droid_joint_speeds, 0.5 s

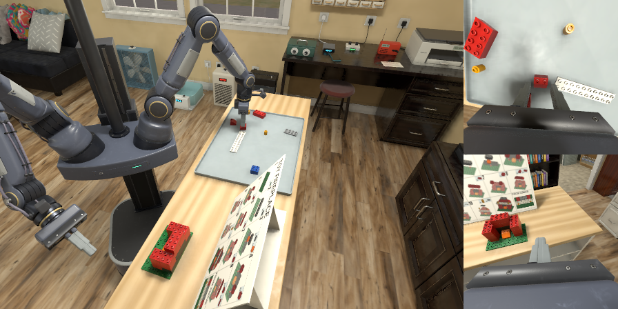R joints -19 41 -20 108 -66 -32 32, 578 -45 127, 61 59 -53, 69 -72 0, 0. L joints 78 15 -23 109 15 38 -42, 14 575 49, 0 0 -100, 93 -38 0, 41. Torso joints 530. Base. Camera 1012 210 765, -72 22 -66, 29 96 0

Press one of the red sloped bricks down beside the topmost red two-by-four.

[0.00, 0.00, 0.00, 0.00, 0.00, 0.00, 0.00, 0.99, 0.04, 0.12, 0.04, 0.00, 0.08, -0.10, -0.07, 0.63, 0.000, 0.000, 0.000, 0.000]
